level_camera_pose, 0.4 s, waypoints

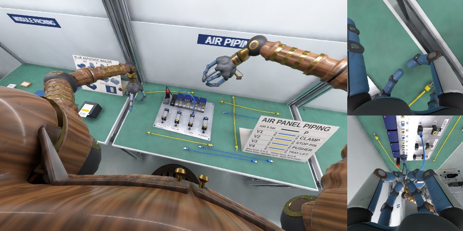R 209 529 568, -57 81 12, -74 -44 -52, 27, tips 0 -23 178, 23 0 179, 0 23 179, -23 0 179. L -315 817 627, -4 96 -29, -99 -1 13, 20, tips 0 20 163, 144 0 160, 0 -20 163, -145 0 159. Base. Camera 870, 0 86 50, 100 0 0
R552632392443581512426456448027t500500500i500500500m500500500r500500500 L421704407496596471401499513020t500500500i500500500m500500500r500500500 B500500500

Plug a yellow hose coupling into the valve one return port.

Rt500501500 L429697412499597474400497492021i503500497r498500498
